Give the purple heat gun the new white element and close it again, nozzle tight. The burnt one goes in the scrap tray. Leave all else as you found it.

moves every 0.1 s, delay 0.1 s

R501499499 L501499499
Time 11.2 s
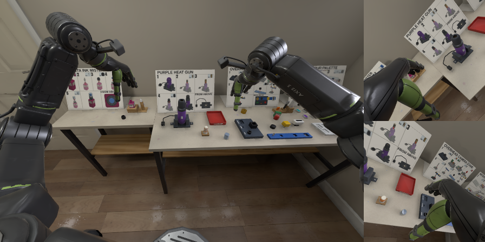C542 R556569361500600500524500597096t515488623i521606624m504606625r487607622l472604602e598550285 L445558361500600500476500403096t515512623i521394624m504394625r487393622l472396602e394562305

B504500500
B513500501
L501499500 B525500503
B536500504
B544500505
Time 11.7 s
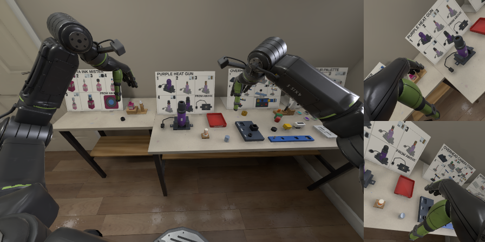C541 R556569362500600500524500597096t515488623i521606624m504606625r487607622l472604602e598551287 L445558361500600500476500403096t515512623i521394624m504394625r487393622l472396602e395562307

B548500505
B549500505
B547500505
B540500504
B531500503
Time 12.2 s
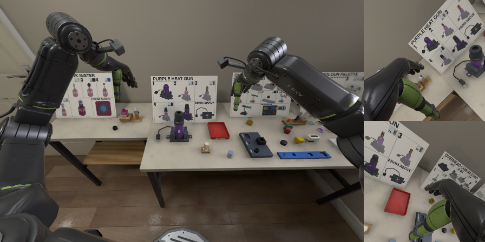C542 R555570361500600499524501597096t515488623i521606624m504606625r487607622l472604602e598550284 L444558360500600499476499403096t515512623i521394624m504394625r487393622l472396602e394561303

R500497495 B520500502
hold
hold
B500500500
hold
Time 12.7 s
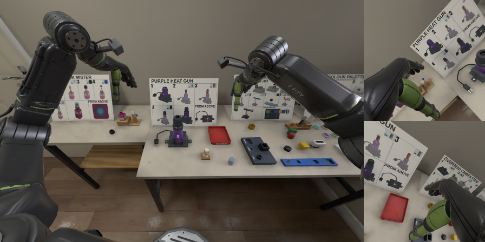C542 R555569361500600500524500597096t515488623i521606624m504606625r487607622l472604602e598550285 L444557360500600500476500403096t515512623i521394624m504394625r487393622l472396602e394561304

Li501500500r500511501l500502501
Li502500500m501500500r500542494l502524507
Li502500500m502500500r502563467l506554496
Lr503551448l507561468
Ll505539455
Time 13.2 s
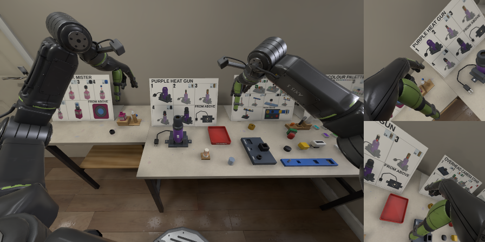C542 R555569361500600500524500597096t515488623i521606624m504606625r487607622l472604602e598550285 L445558360500600500476500403096t515512623i523395624m505394625r488449603l476437606e394561304

Ll501511465
Ll500499484
Lr500499495l500499494
Ll501500497
Ri501500500r500489501l500498501
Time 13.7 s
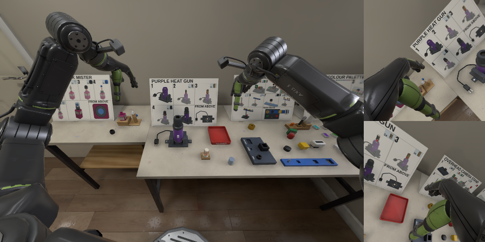C542 R555569361500600500524500597096t515488623i521606624m504606625r487607622l472604602e598550285 L445558361500600500476500403096t515512623i523394624m506394625r490460567l479461560e394561305

Ri502500500m501500500r500458494l502476507 Lr500500499
Ri502500500m502500500r502437467l506446496
Rr503449447l507439468
Rr502477457l505461455
Rl501489465
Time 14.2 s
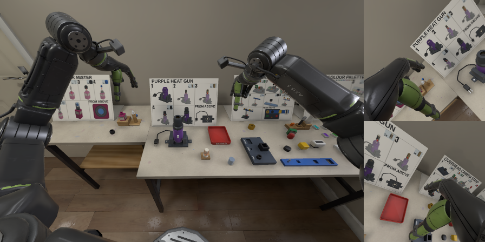C542 R555569361500600500524500597096t515488623i523606624m506606625r490540574l479538577e598550285 L445558361500600500476500403096t515512623i523394624m506394625r490460566l479461560e394561305

Rr500500496l500501484
Rt500501500i501499500m500499500r500500495 Lt500499500i501501500m500501500
R501501492500499500500t500512501i500485501m500488500l501500497 L507501499500503500500t500488501i501515501m500512500
R500503483500497500500i500485501 L516505499500508500500i500515501e501499501
R501506469500494500500t500514501i500487500m500488500 L530511499500515500500t500487501i500512500m500512500e503500503
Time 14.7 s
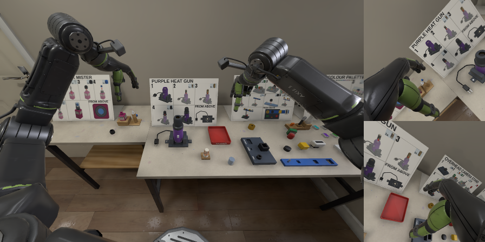C542 R555570358500600500522500598082t515497624i523593625m506597625r490540567l479539560e600551284 L448559361500600499471499404082t515503624i524407625m506403625r490460566l479461560e395561305

R501510455500492500500t500512500i500489500m500488500 L542515500501522500500t500496500m500505500
R501512448500491501500t500507500i500495500m500488500 L552520500500528500500t500496500i500501500m500505500
R501510447500490501500t500505500i500495500m501495500 L559523501500532500500t500494500i500503500r500500499l500500499
R501509455500492500500t500501500i500499500 L562525501500533500500t500499500i500501500m501500500
R500507468499494500500t500508500i500496500m500498500r500501499l500500499 L561524501501533499500t500499500i500499500m500501500r499500500
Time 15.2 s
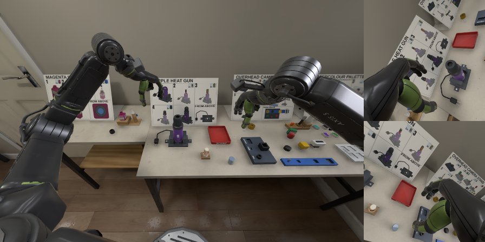C542 R555575334500600501506499600061t515508624i523583625m507585625r490540566l479539560e614557271 L475570362499600499427499432068t515494624i524412625m506410625r490460566l479461559e407566314

R499503482t500503500i500499500r500501500 L553524501501532499500t500501500i500498500r500500501
R499500492t500508500i500496500m500495500r500501499 L541525500500530499500m500501500l500500501
R499499497500499500500t500499500i500501500m500499500r500500501 L526527500500529500500
Rr500499500 L512530499501529500500
R500499499r500500501 L504531499501529499500
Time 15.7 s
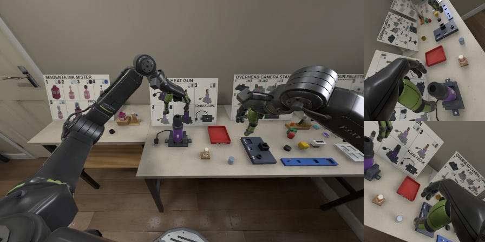C542 R555576329500600501503499600052t515514624i523581625m506581625r490540566l479539559e616557268 L494583362499600500403499477070t515495624i524411625m506411625r490460567l479461560e420572319

L500531499500528499500r500500499
L500526499500523500500
L501519499500517500500
Rr500500499 L500510499501510500500
hold
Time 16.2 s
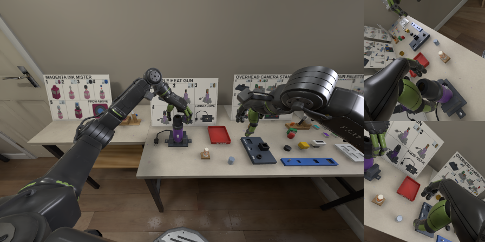C542 R555576329500600501503499600055t515512624i523582625m506582625r490540567l479539559e616557268 L495598362500600500402500520070t515495624i524411625m506411625r490460566l479461560e426578319

hold
L499499499500500500500
Rl500500501 L500499499
hold
R499498499
R499498498
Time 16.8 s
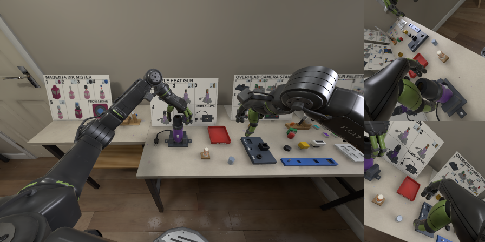C542 R555576329500600501503499600055t515511624i523582625m506582625r490540566l478539560e616557268 L495598362500600500402500520070t515495624i524411625m506411625r490460566l479461560e426578319

hold
hold
Lt500499500i500502500m500501500
L499499499500499500500t500488500i500513500m500512500
L499499500500498500500
R500499499 L500499500500497500500t500489500i500512500m500512500
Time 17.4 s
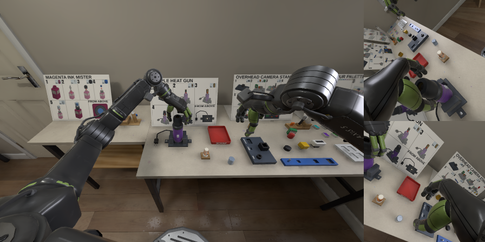C542 R555576329500600501503499600055t515511624i523582625m506582625r490540566l478539560e616557268 L495598362500600500402500519051t515487625i524421625m506420625r490460566l479461560e426578319

L500499500500495500500t500490500i500512500m500512500
L500499499500493500500t500503500i500511500m500512500
L500499499500491500500t500495499i500501500m500501499l500500499
L500499499500485500500t502483496i499502498m500502497r500500497l501500497
L499499499500476500500t503469492i498507497m500507496
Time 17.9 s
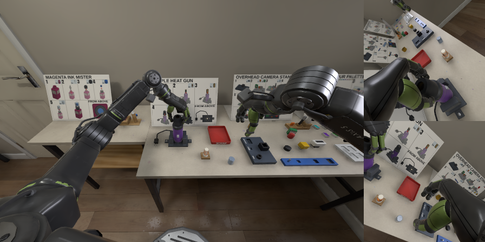C542 R555576329500600501503499600055t515511624i523582625m506582625r490540566l478539560e616557268 L495598363499600500400499502039t514483624i524429625m506429625r490460565l479461559e423579318

L501499498500465500500t504470492i498511497m499510496r500500497l501499497
L502498498500455500500t507468491i498515496m499516495r500500497l501500497
L501498499501450500500t510468491i498515497m499517495
L501498500501449500500t512468491m499518495r500500497l500500498
L501499499500449500500t512468490r500500497l500500498
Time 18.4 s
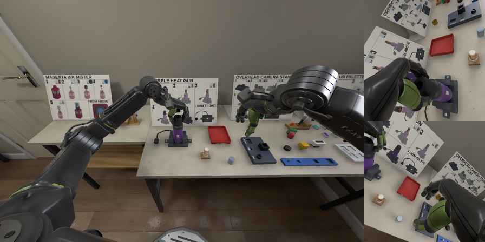C542 R555576329500600501503499600055t515511624i523582625m506582625r490540566l478539560e616557269 L495598363499600500422499437035t511480624i524430625m506428625r491460561l480461555e416581315

L501499498500450500500t509468490l500500498
L502499497500450500500
L502499497500450500500t506468490i498517495m500516494r499499498l500499499
L503500496500450500500e535486513
L504500496499451501500e530463517
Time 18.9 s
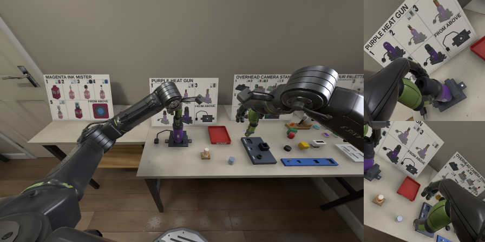C542 R555576329500600500503500600055t515511624i523582625m506582625r490540566l478539560e616558268 L495598363501600500514500401035t515479624i523429625m506429625r490459557l479460552e430580319

L504500496499455501500t505469491r500499499l500499499e522443517
L503500496499458501500e522437513
Re501500500 L502500497499457500500e529438508
L502500497499453500500t505471491m499518493r500498499l500499499e536445502
L502500497499450500500e542457498
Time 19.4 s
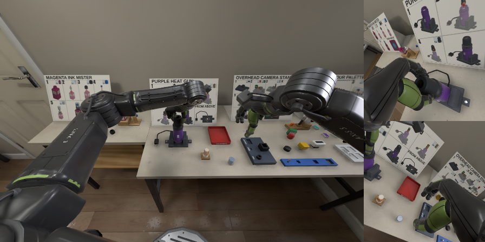C542 R555576329500600501503499600055t515511624i523582625m506582625r490540566l478539560e616557268 L494598363500600501583501445035t516479624i524428626m506428625r490458556l478459551e443550325

L502500497498450500500e543469495
L503499497499456500500e539479494
L503499497499466499500e530488495
L503499497499478499500e520494496
L503500497499490499500
